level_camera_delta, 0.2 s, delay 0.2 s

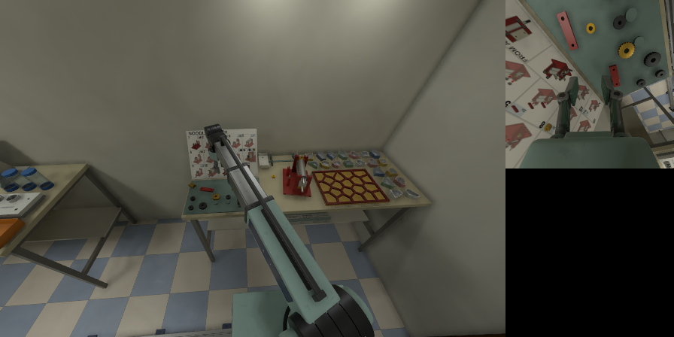R -180 649 680, 0 100 1, -46 1 -89, 40. Base. Camera 791, 0 69 72, 100 0 0

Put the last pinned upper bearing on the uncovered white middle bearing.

R399519485500508501500
